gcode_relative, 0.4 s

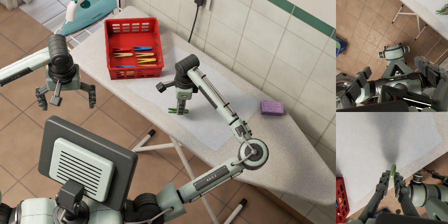R 484 -366 944, 0 0 -100, -99 10 0, 13. L 333 -5 1218, 0 0 -100, 0 -100 0, 116. Camera -446 -124 2397, 53 -11 -84, -10 -99 7

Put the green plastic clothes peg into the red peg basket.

T1 G91 G1 X32.4 Y28.2 Z39.6 A0.2 B0.0 C1.0 S7.7
